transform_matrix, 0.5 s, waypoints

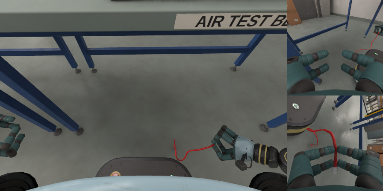R 259 -265 386, 43 69 -58, 65 21 73, 2, tips 19 -8 108, 19 10 108, -19 11 108, -19 -10 107. L 264 362 538, 67 -66 -34, -70 -71 0, 26, tips 19 21 109, 19 -21 109, -19 -21 109, -19 21 109. Base. Head 0 57. Camera 119 0 925, 54 0 -84, 0 -100 0
right matrix: -0.623 0.652 0.431 0.259 0.695 0.210 0.687 -0.265 0.357 0.728 -0.585 0.386; gripper: 0.002; thumb: 0.019 -0.008 0.108; index: 0.019 0.010 0.108; middle: -0.019 0.011 0.108; ring: -0.019 -0.010 0.107
left matrix: 0.243 -0.700 0.671 0.264 -0.238 -0.714 -0.659 0.362 0.940 0.001 -0.340 0.538; gripper: 0.026; thumb: 0.019 0.021 0.109; index: 0.019 -0.021 0.109; middle: -0.019 -0.021 0.109; ring: -0.019 0.021 0.109
base: 0.000 0.000 0.000
head: 0.000 0.997

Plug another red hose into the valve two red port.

right matrix: -0.794 0.307 0.525 0.251 0.590 0.179 0.788 -0.315 0.148 0.935 -0.323 0.513; gripper: 0.000; thumb: 0.019 0.001 0.102; index: 0.019 -0.002 0.099; middle: -0.019 -0.001 0.099; ring: -0.019 0.002 0.099
left matrix: 0.244 -0.700 0.671 0.264 -0.238 -0.714 -0.659 0.362 0.940 0.001 -0.341 0.538; index: 0.019 -0.022 0.109; middle: -0.019 -0.022 0.109; ring: -0.019 0.022 0.109
head: -0.002 0.996
